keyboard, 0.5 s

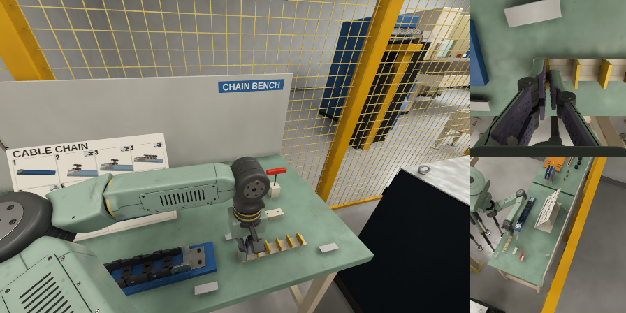R 29 463 271, 0 100 0, 97 0 24, 3. Base. Head -20 31. Camera 501, 0 52 85, 100 0 0

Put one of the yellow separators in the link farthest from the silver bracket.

> a24 r42 s5 q5 l1 x3
